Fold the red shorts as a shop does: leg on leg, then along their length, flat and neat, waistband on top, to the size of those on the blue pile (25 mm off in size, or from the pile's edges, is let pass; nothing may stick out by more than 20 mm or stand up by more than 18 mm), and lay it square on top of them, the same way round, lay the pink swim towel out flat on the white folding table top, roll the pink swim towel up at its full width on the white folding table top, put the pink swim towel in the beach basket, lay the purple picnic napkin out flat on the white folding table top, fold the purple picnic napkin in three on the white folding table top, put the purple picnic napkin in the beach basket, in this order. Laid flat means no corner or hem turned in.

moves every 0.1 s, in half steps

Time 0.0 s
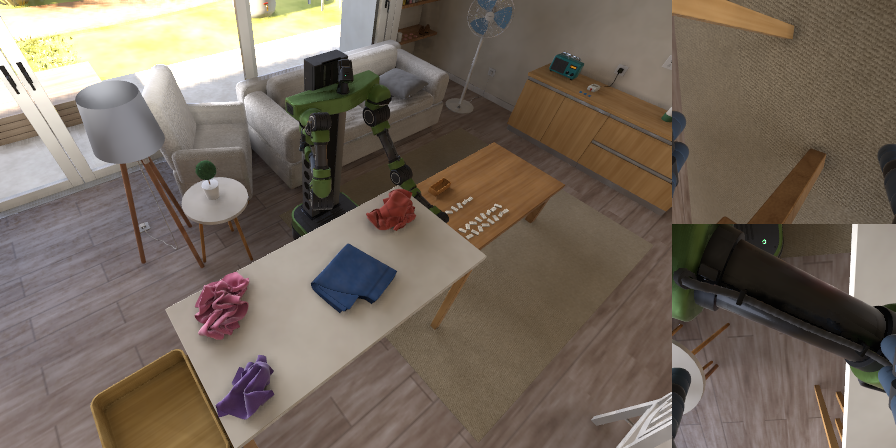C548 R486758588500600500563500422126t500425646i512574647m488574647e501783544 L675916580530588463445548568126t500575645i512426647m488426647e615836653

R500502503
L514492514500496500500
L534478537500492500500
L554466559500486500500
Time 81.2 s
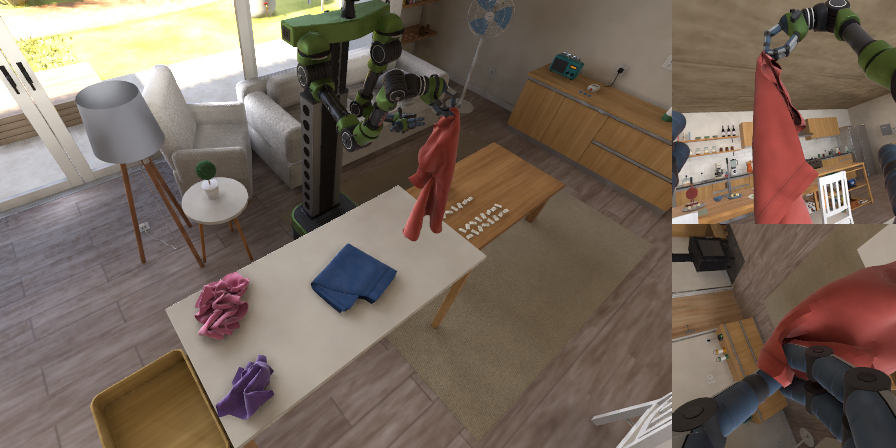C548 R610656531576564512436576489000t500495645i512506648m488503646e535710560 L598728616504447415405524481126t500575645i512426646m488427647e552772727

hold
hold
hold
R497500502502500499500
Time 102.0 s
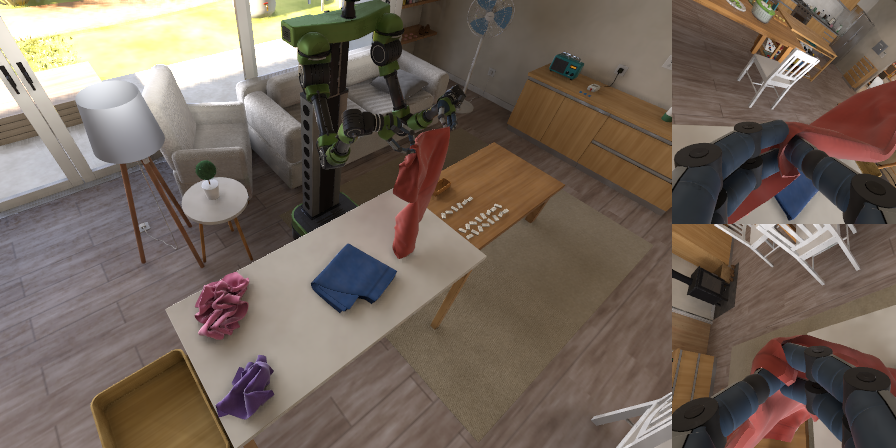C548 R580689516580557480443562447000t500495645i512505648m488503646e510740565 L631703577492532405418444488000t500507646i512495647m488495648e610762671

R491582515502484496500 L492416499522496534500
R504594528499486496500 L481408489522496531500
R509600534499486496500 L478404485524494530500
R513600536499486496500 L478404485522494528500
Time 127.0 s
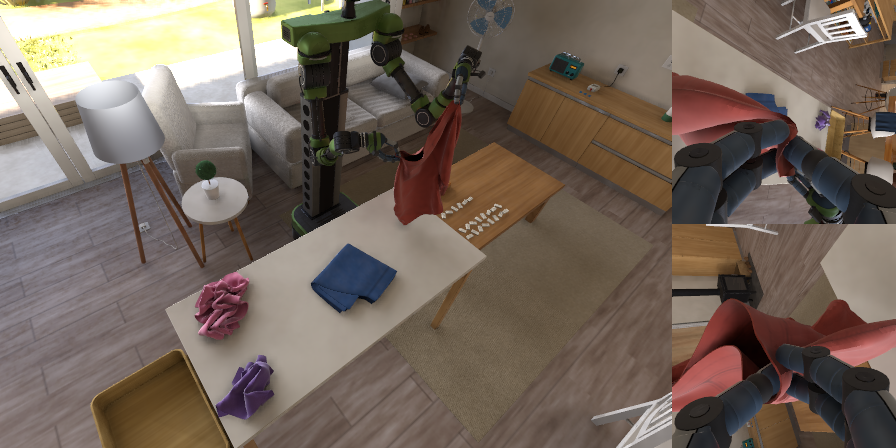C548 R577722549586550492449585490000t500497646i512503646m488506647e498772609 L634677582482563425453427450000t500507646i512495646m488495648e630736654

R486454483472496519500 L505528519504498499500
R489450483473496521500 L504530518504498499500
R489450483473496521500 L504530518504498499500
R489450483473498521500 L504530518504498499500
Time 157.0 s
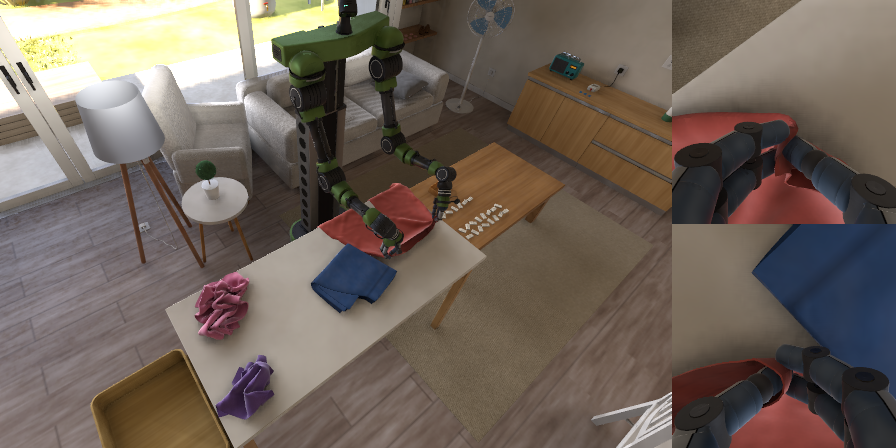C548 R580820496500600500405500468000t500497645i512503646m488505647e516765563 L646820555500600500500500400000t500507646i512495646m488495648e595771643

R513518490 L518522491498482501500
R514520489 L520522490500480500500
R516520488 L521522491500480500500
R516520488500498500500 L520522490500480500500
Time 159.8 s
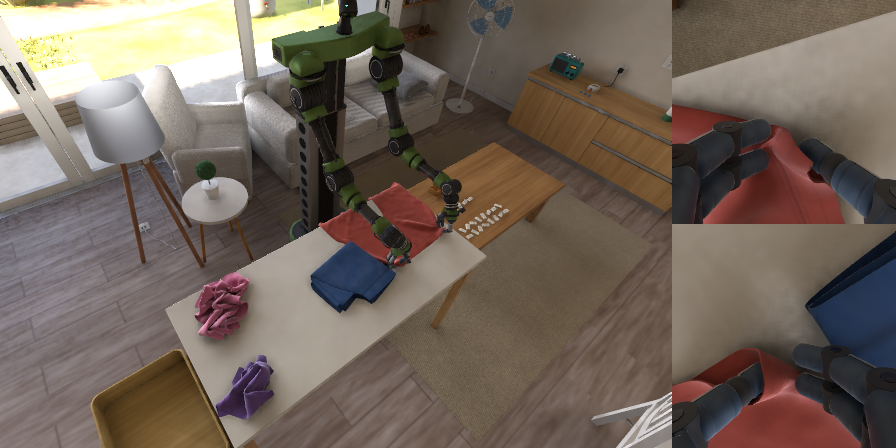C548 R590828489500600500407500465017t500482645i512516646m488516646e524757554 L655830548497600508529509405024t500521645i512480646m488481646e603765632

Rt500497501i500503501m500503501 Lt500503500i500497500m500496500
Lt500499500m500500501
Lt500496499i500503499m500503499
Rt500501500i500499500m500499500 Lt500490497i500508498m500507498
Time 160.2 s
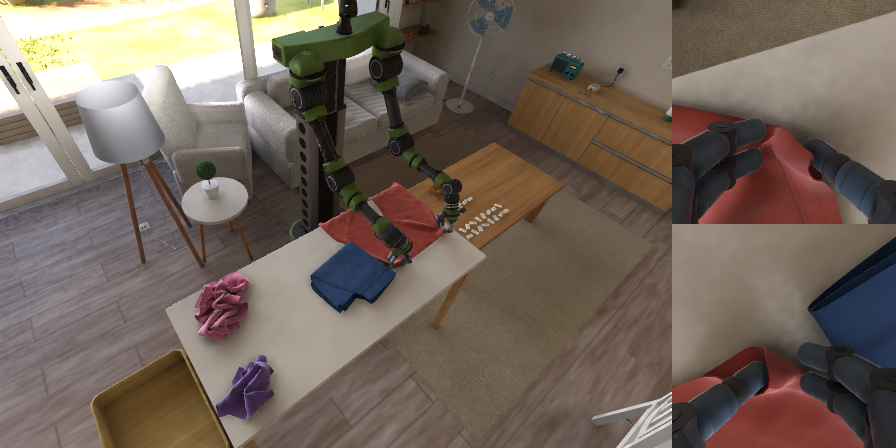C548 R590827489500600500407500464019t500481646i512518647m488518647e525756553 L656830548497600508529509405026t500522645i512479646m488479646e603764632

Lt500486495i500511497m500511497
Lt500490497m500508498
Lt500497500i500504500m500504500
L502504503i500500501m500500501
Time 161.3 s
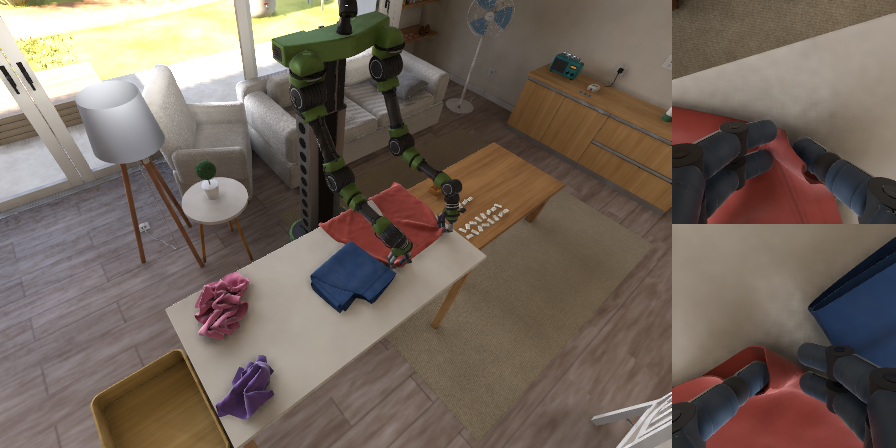C548 R590827489500600500407500464019t500482645i512518647m488518647e525756553 L656830548497600508529509405011t500515645i512487646m488486646e603764632

R504494499 L504496499t500501500
R512482493 L512482493
R519472485 L520470487
R522464480 L524464486
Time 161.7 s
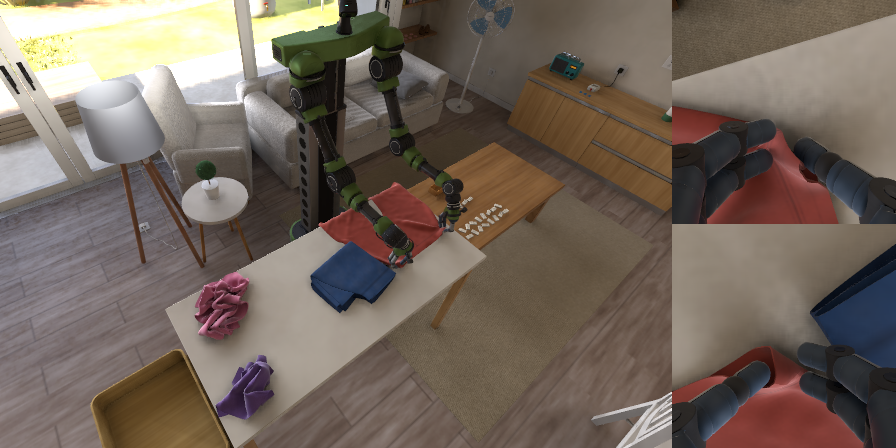C548 R592825488500600500407500464019t500482645i512518647m488518647e526755552 L657828547497600508529509405013t500516645i512486646m488485646e604764630

R519462482 L523462490
R511462491 L517460499t500506501i500493500m500494501
R503462498 L512454506
R498462501 L509454511i500494500
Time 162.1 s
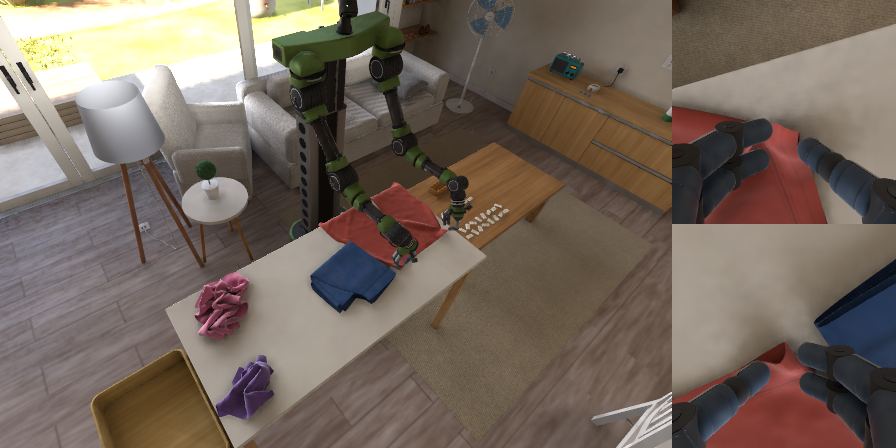C548 R594819485500600500407500464019t500482645i512518647m488518647e528752550 L660821546497600508529509405020t500519645i512482646m488482647e606762629

R498460501 L508454514t500502500
R500460503 L508456514m500499500
R500462503 L508456514
R500462503 L508456514
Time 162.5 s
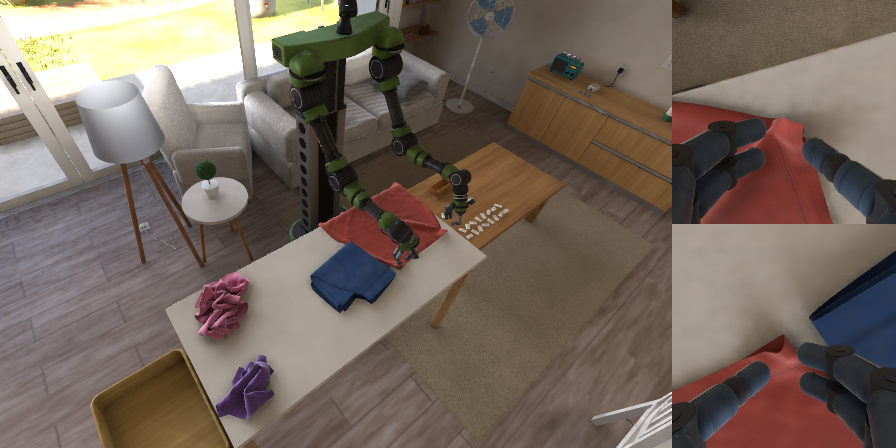C548 R594812485500600500407500464019t500482645i512518647m488518647e527753550 L661814548497600508529509405025t500521646i512479647m488480647e606762630

R500470503 L507464512
R500480503
L502490506
L501498502
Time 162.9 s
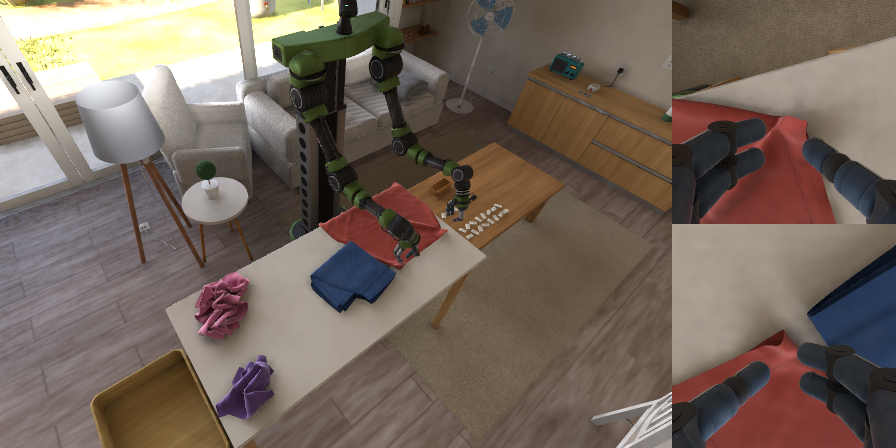C548 R594808485500600500407500464019t500482645i512518647m488518647e527753550 L662809549497600508529509405025t500521645i512479647m488480647e607762630

hold
L501502502
R498496507500502500500t500496500i500504500m500504500 L499498506t500504500i500496500m500496500
R480478523500512500500t500487500i500512500m500512500 L497478522499502498500t500513500i500488500m500487500
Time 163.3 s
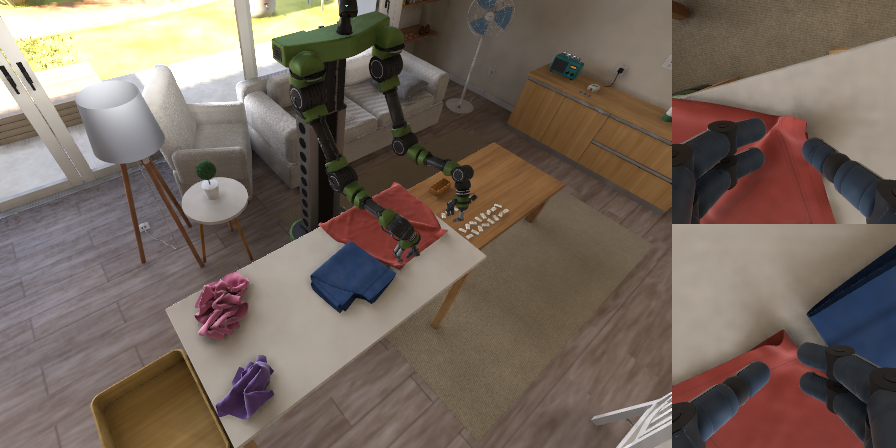C548 R594808485500600500406500465020t500481645i512518647m488518647e527753550 L662809549497600508529509405026t500522645i512479647m488479647e607762630

R461456541500522500500t500480500i500520500m500520500 L493456543497504500500t500520500i500480500m500480500
R442438556500532500500t500475500i500526500m500526500 L490438559496506498500t500525500i500474500m500474500
R436430564500536500500t500473500i500528500m500528500 L486432567496506501500t500527500i500472500m500472500
R434426565500538500500t500472500i500529500m500529500 L488430568496508501500t500528500i500472500m500472500
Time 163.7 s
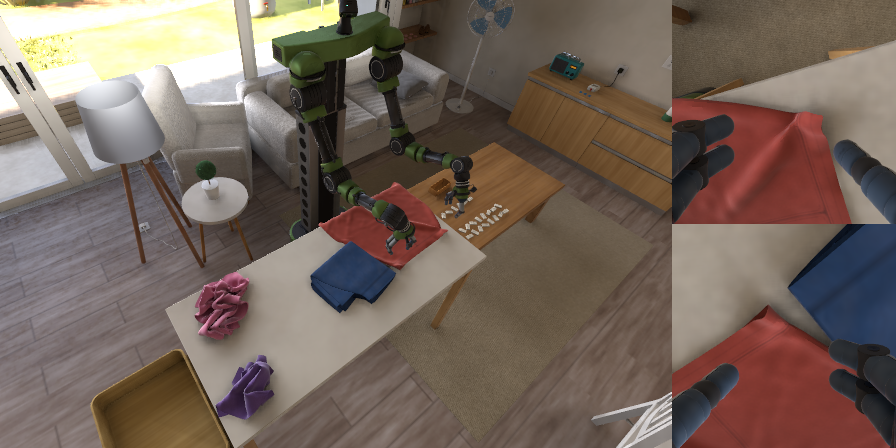C548 R586800492500600500402500479071t500455646i512543647m488543648e520761558 L660800556498600506527506404077t500548646i512453647m488454647e604766635

R436426564501538502500t500472500i500529500m500524500 L489430567496508501500t500525500i500474500m500476500
R437428562501536502500t500479500m500519500 L491430566497508500500
R437428562501536502500t500487499i500513499m500514499 L491430566497508500500t500510499i500490499m500489499
R437428565501538502500 L489430567497506500500
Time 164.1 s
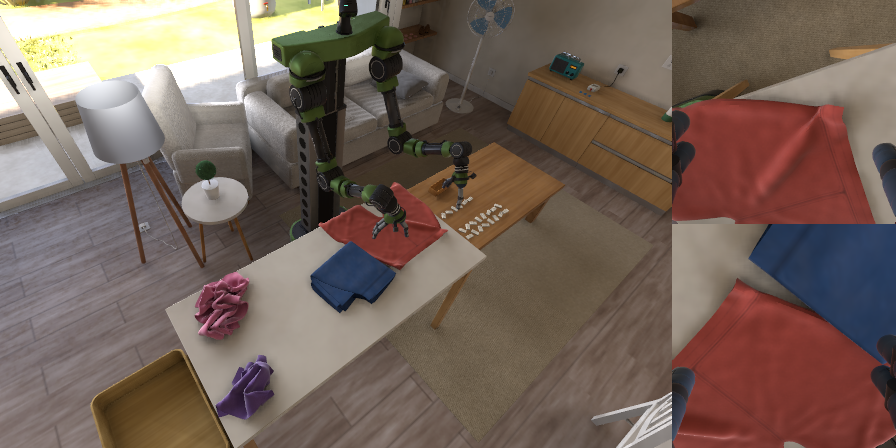C548 R576788501501600500400501499126t500427646i512572647m488571648e513768567 L659788566499600504522504403126t500573646i512428647m488429647e603768641

R435426566501538502500 L489428567497506500500
R435426566501538502500 L488428568497506500500t500501500
R436426564501538502500 L488428568497508500500
R436428564501538502500 L488430566497508500500
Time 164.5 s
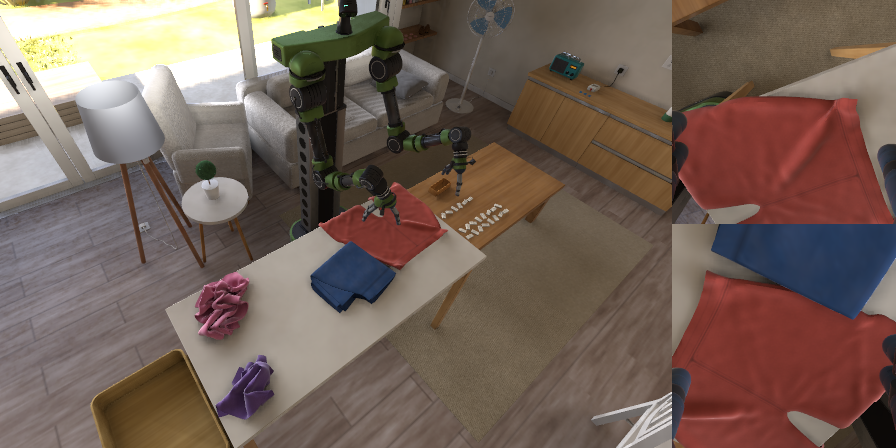C548 R565776512501600500402501520126t500425645i512574647m488574647e509771574 L656776577500600501519501402126t500575645i512427647m488426647e603769644

R439432561501536502500 L490432561497508500500
R458452546501526502500 L493452546
R478474527
R494492512
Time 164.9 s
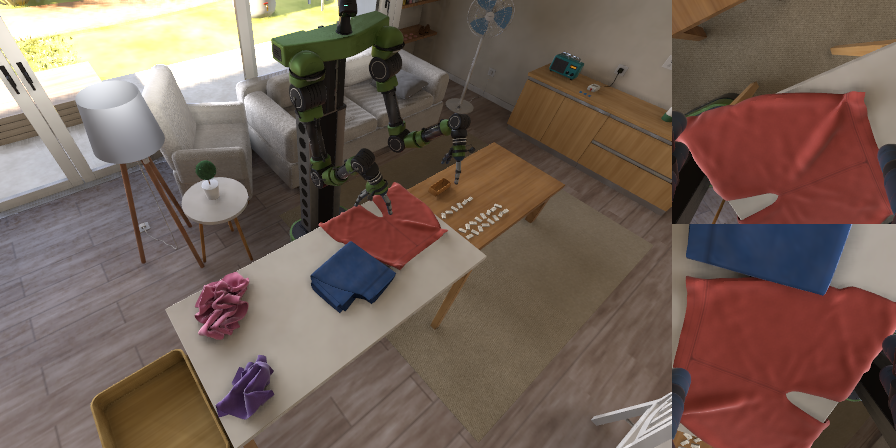C548 R557767519501600500406501535126t500425645i512574647m488574647e506772577 L655767584501600500516500401126t500575645i512427647m488426647e604769646

hold
hold
hold
hold
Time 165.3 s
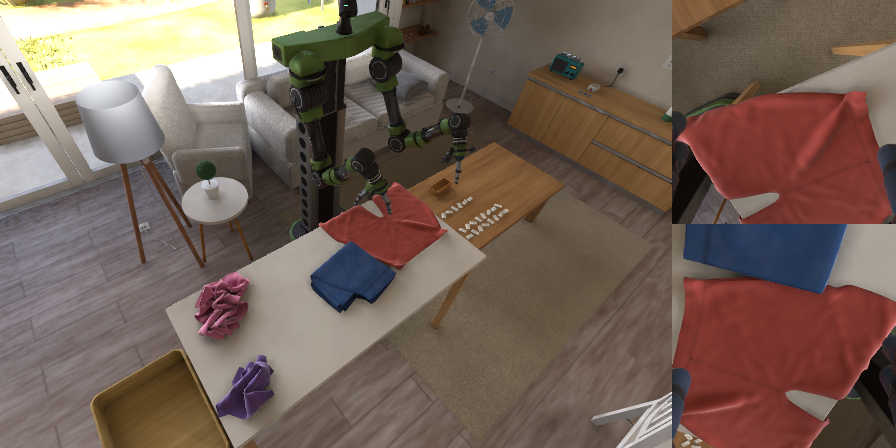C548 R557767519500600500407500536126t500425645i512574647m488574647e507772577 L655767585500600500516500401126t500575645i512427647m488426647e604769646

B500500501
B499497507
B498492519
B496485533
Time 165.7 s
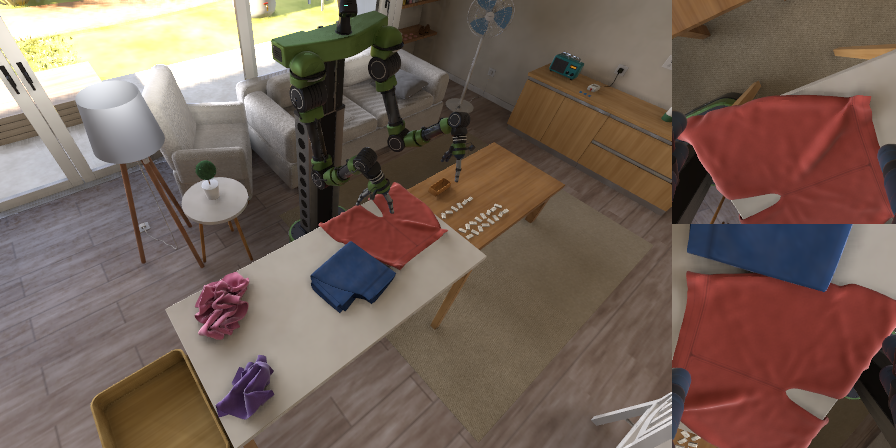C548 R560767520500600500406500533126t500425645i512574647m488574647e507772576 L655767589500600500519500402126t500575645i512427647m488426647e603769647

B495479546
B494474557
B493470566
B492467572
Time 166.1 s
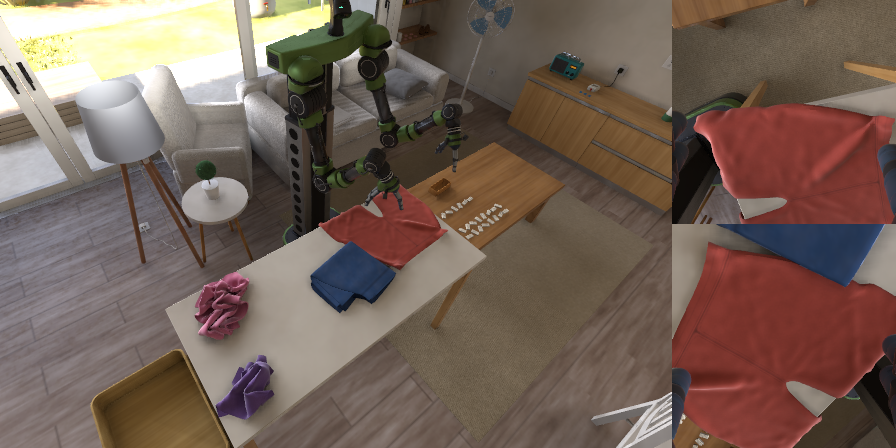C548 R570767523500600501401500516126t500425645i512574647m488574647e509772570 L653767608500600500536500407126t500575645i512427647m488426647e593769656

B492466576
B493466578
B493466576
B493468572
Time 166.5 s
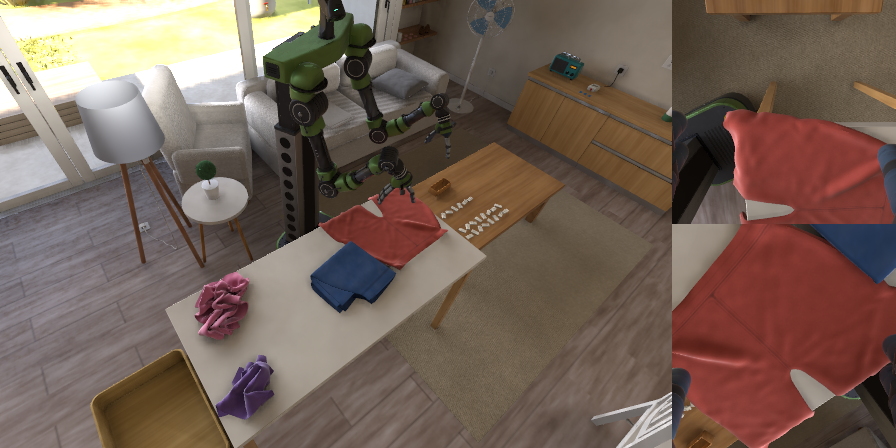C548 R584767531500600500400500494126t500425645i512574647m488574647e514772563 L646767631500600500556500417126t500575645i512427647m488426647e577769665

B493471564
B494476555
B495481544
B497486531
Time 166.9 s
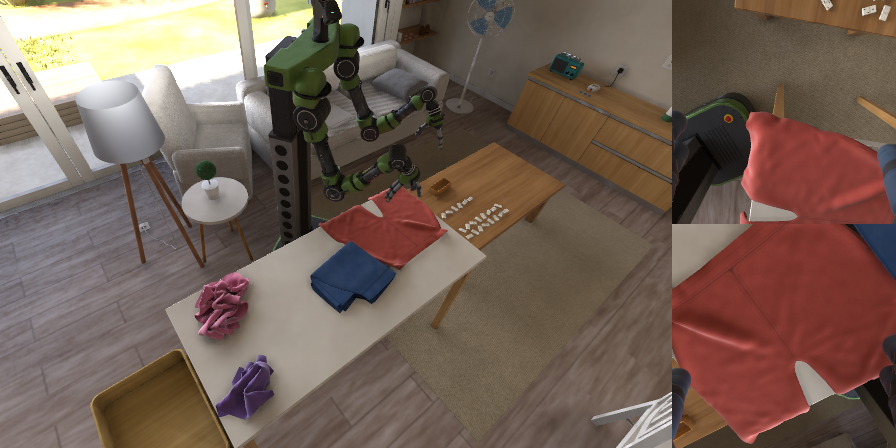C548 R592767538500600501402500479126t500425645i512574647m488574647e519772558 L638767647500600500568500426126t500575645i512427647m488426647e564769669

B498492517
hold
hold
hold
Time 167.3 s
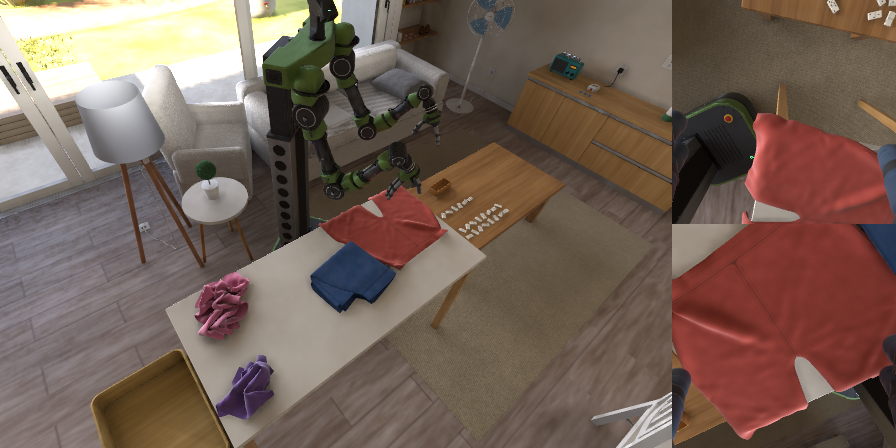C548 R592766540500600500403500477126t500425645i512574647m488574647e520772557 L636767650500600500569499428126t500575645i512427647m488426647e561769669

hold
hold
hold
hold
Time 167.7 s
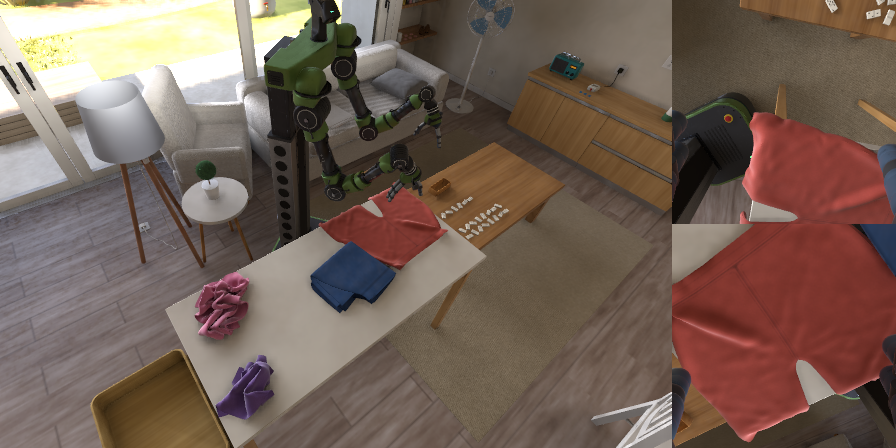C548 R593767538500600501403500477126t500425645i512574647m488574647e520772557 L637767648500600500569500427126t500575645i512427647m488426647e562769669

hold
hold
hold
hold
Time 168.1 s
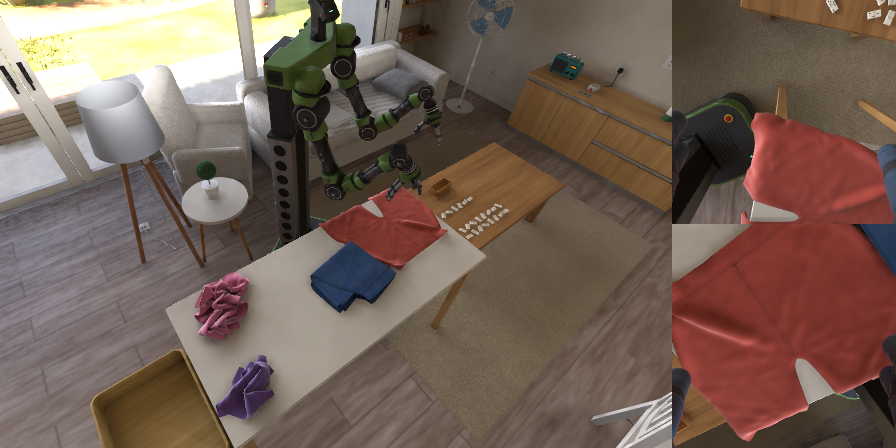C548 R593766539500600500403500477126t500425645i512574647m488574647e520772557 L637767648500600500569500428126t500575645i512427647m488426647e562769669

hold
hold
L502504503
R502512503e491512492 L502514503e497512490
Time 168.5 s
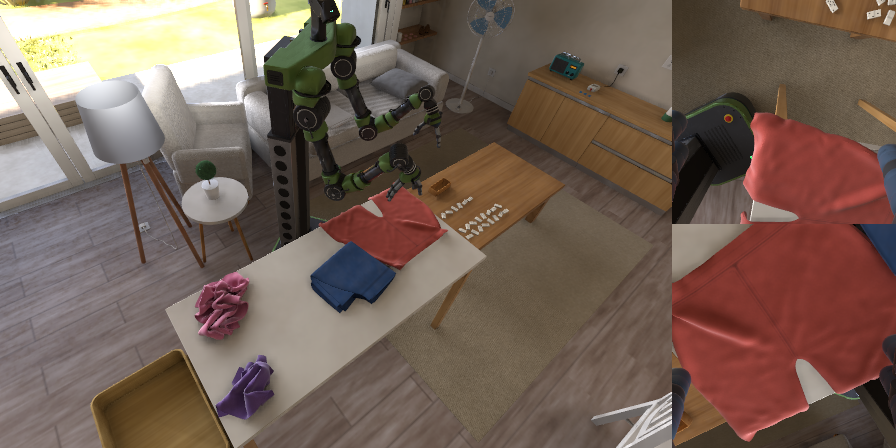C548 R593766539500600500403500477126t500425645i512574647m488574647e520772557 L637767648500600500569500427126t500575645i512427647m488426647e562769669

R502530503e491528492 L502530503e497528490
R502550503e488546494 L504550502e494546489
R504564502e485556494 L504564502e491556489
R504568502e483560495 L504570502e490560490
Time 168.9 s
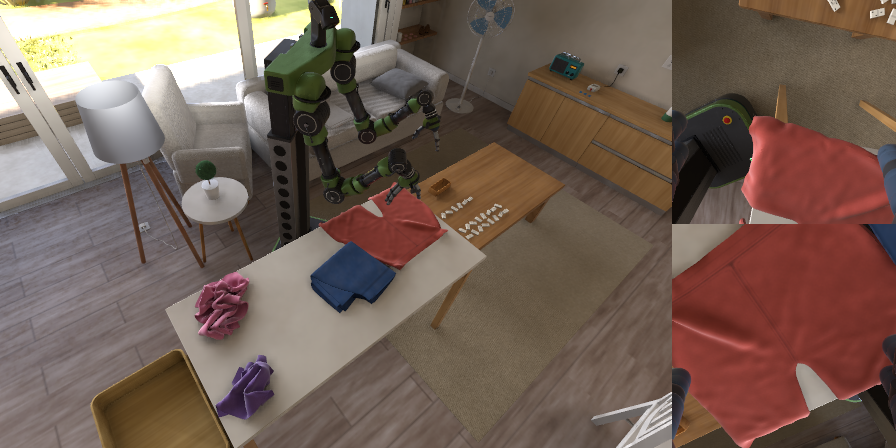C548 R593774539500600500403500477126t500425645i512574647m488574647e520777557 L637774648500600500569500427126t500575645i512427647m488426647e561774669

R504564502e488558494 L503566500e493558491
R503550500e495556491 L503552500e501554489
R503530500 L503532500
L504516502
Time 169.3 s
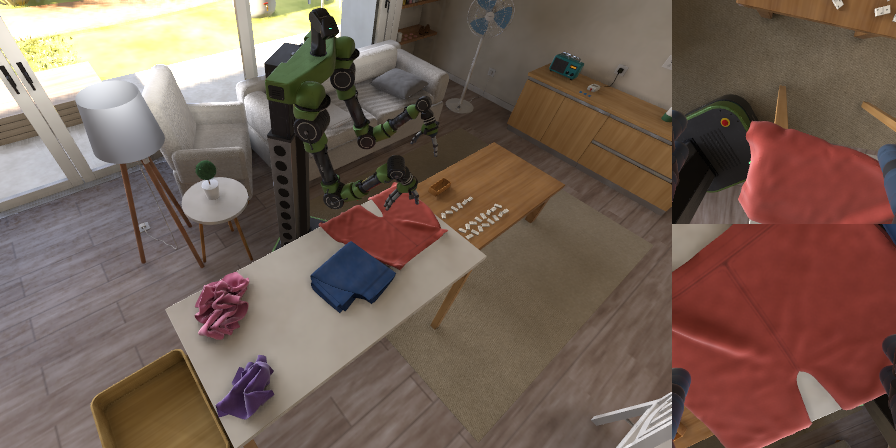C548 R593781539500600500403500477126t500425645i512574647m488574647e520786557 L637781648500600500569500428126t500575645i512427647m488426647e561783669

R504506502
hold
hold
R529514505500494500500t500508500i500491500m500491500 L493522511488500494500t500492500i500508500m500509500
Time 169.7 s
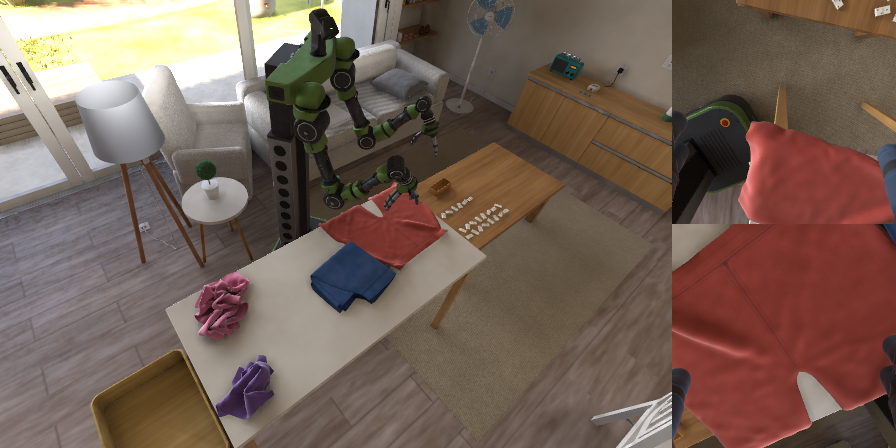C548 R593781539500600500403500477126t500425646i512574647m488574647e520786557 L637782648500600500569500427126t500575645i512427647m488426647e561783669

R556524507500490500500t500512500i500488500m500488500 L484538518477500487500t500488500i500512500m500512500
R577532510500486500500t500512500i500489500 L477552526468500482500t500489500i500511500m500511500
R586534511500484500500t500511499i500490499m500490499 L474556528465500482500t500489499i500511499m500510499
R586534511500484500500t500511499i500490499m500490499 L474558528462500481500t500489500i500511500m500511500
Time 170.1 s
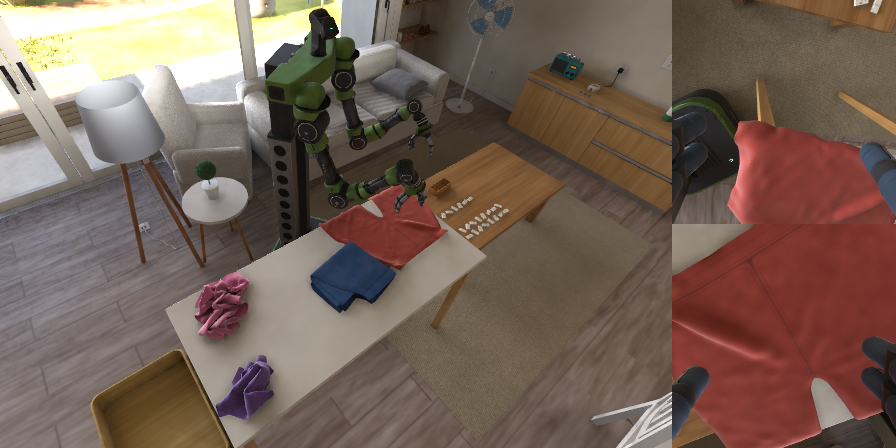C548 R602785540500600501404500471105t500439646i512561647m488561647e525785556 L634788651508599486568484428106t500562646i512440647m488439647e549788672

R586536509500484500500t500511500i500489500m500489500 L473558527462500481500t500489500i500511500m500511500
R586536509500484500500t500512500i500488500m500488500 L474558525462498481500t500488500i500512500m500512500
R586536509499484498500t500513500i500488500m500488500 L474558528464498480500t500493500i500504500m500504500
R587536507499484498500t500512500i500488500m500488500 L474560528464498480500t500491500i500507500m500506500
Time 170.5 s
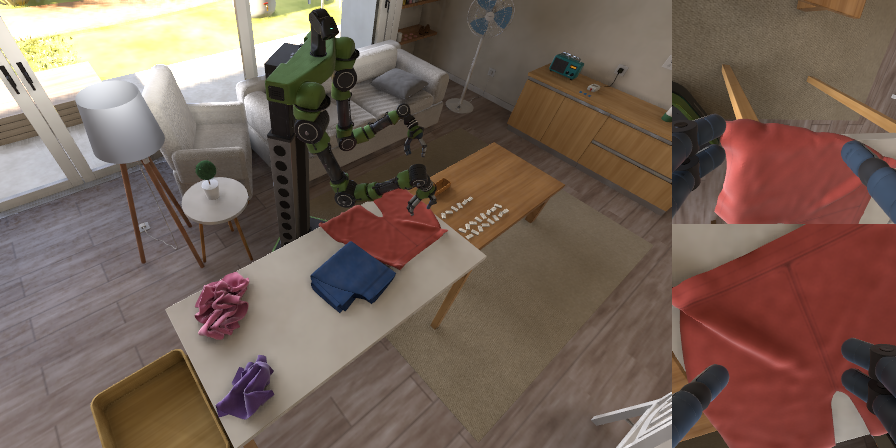C548 R618791541499600500408500461073t500455645i512545647m488546647e532781555 L629797655520591464565460435079t500548646i512452647m488452647e533791673

R586536509499484498500t500512500i500488500m500488500 L474560528464500480500t500498500i500503500m500503500
R586536509500484500500t500512500i500488500m500488500 L473560527462500481500t500496500i500504500m500504500
R584536510500484500500t500510500i500488500m500488500 L473560524464500480500t500493500i500505500m500505500
R574540510500486500500t500509499i500493499m500493499 L470562516467506480500t500481497i500514499m500513499
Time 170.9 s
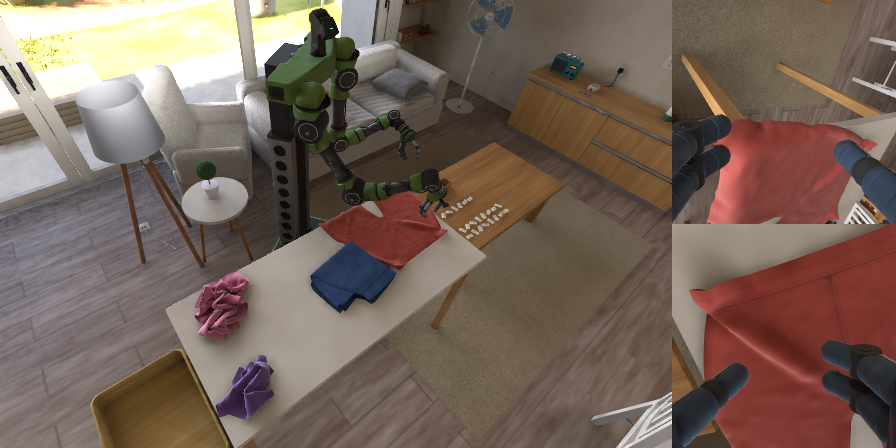C548 R631796543499600500412499453047t500468645i512532647m488532647e541777555 L624806659529579446559441445068t500542646i512457647m488456647e522791671

R563542509499488498500t500502500i500498500m500498500 L466562509473512478500t500496500i500503500m500503500
R555546508500490497500t500507499i500494499m500494499 L462564504476516476500t500505500i500497500m500499500
R549548507500490497500t500516495i500487497m500487497 L460566501477518475500t500511501m500495500
R547550508502490499500t500503500i500497500m500497500 L460566498477520475500i500496500
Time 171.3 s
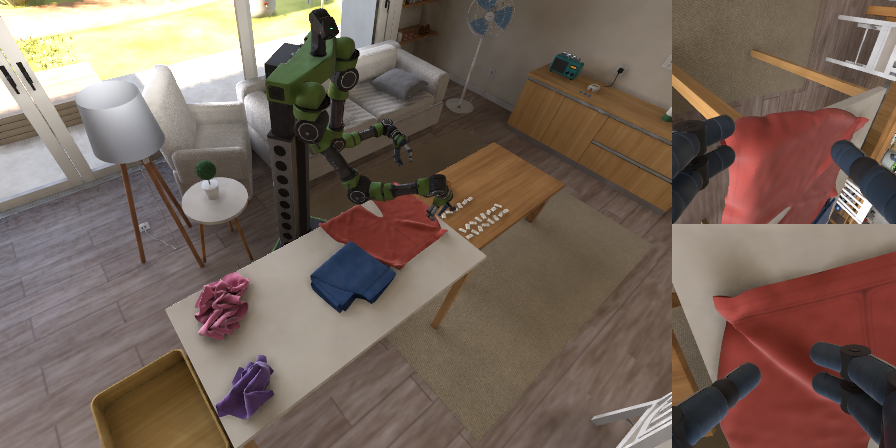C548 R639802543499600500414499448034t500475644i512526646m488526646e546773554 L618814659533568434548428450066t500541645i512459647m488459647e517791668

R547548508500490500500t500494501i500503501m500503501 L460566498477520475500
R547548508500490500500 L460566498477520475500
R549548507499490498500m500504501 L462566500477520475500
R547548508499490498500 L460566498477520475500
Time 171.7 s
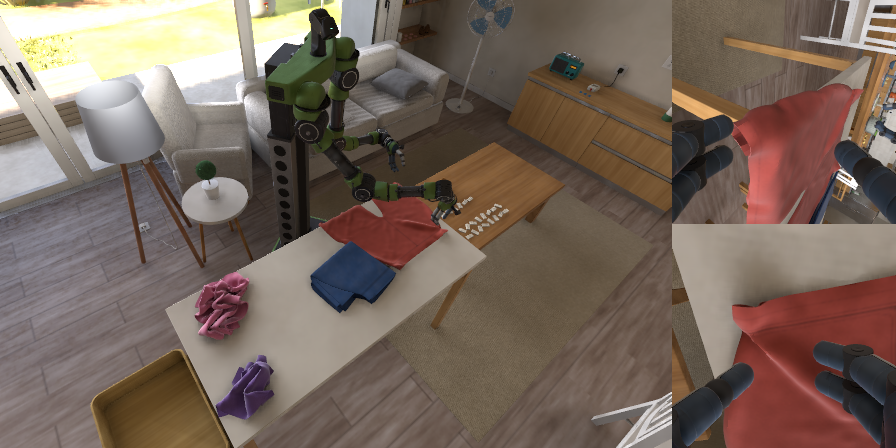C548 R647811545499600500418499443041t500470645i512528647m488529647e551770554 L611825658534552422528415456069t500544645i512457647m488457646e518791668

R547548508499490498500 L460566498477522475500
R547548508500490500500 L462566497477522475500
R546546507500490500500 L463562499479520476500
R534534504 L474546500485514484500
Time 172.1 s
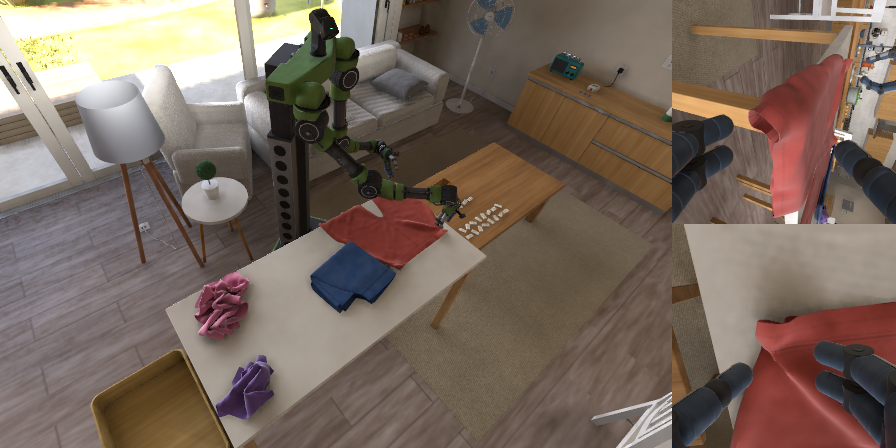C548 R654818546499600500421499438042t500470645i512529647m488529647e557764554 L604834657531536412511407465069t500544645i512457647m488457646e523791671

hold
R508510501
hold
hold
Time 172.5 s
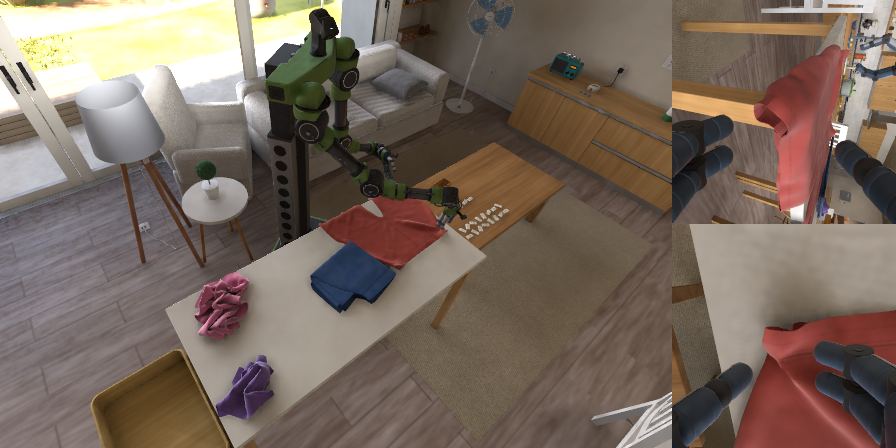C548 R655819546500600500422500437042t500470645i512529647m488529647e559762553 L603836657530534411508406467069t500544645i512457647m488457646e526791673

hold
L504506502500500500500
hold
R506506501
R508508501
R510508500
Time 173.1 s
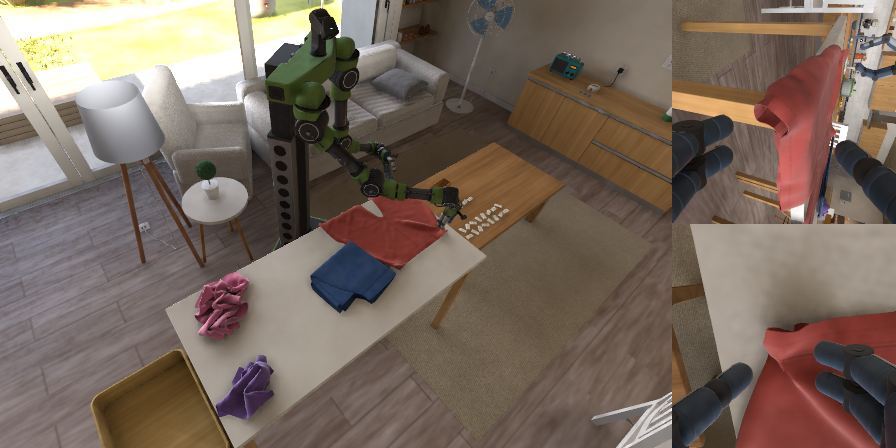C548 R655819546500600500422500438042t500470645i512529647m488529647e559762553 L603836657530534411508406467069t500544645i512457647m488457646e526791673

hold
hold
hold
hold
R504510502 L506510495496496511500t500499500i500501500m500501500
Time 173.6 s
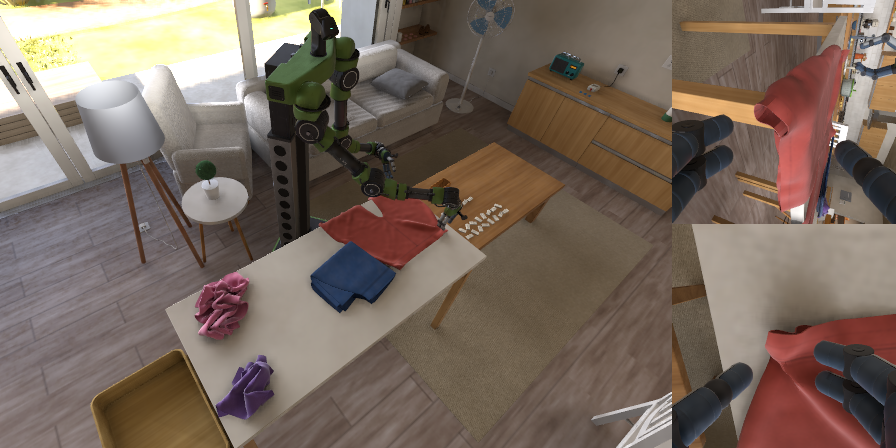C548 R656819546500600500422500437042t500470645i512529647m488529647e560761553 L603836657530534411508406467069t500544645i512457647m488457646e526791673

R505516503 L509516488490492520500t500490499i500507499m500508499
R505522503 L511520481487488528500t500497500i500503500m500503500
R505524503 L511520479484486531500t500491499i500507500m500507500
R505526503 L510520477485486532500t500501501i500501501m500500501
